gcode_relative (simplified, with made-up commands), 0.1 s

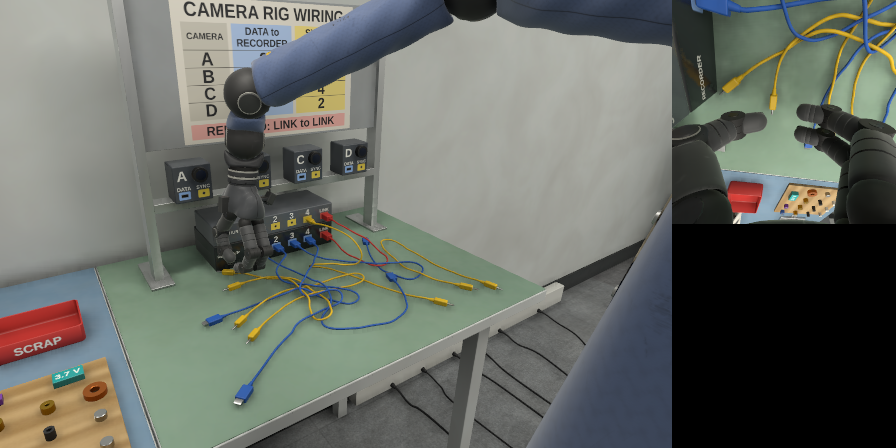R 866 66 860, -7 15 -99, -97 -22 3, 33, tips 0 -32 159, 15 24 160, -15 24 160. Base. Camera 63 336 1296, 78 -50 -38, -53 -85 2

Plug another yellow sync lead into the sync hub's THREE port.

G91 G1 X0.0 Y0.0 Z0.0 A0.0 B0.0 C0.0 S26.8
M100 (thumb) 0.0 1.2 0.1
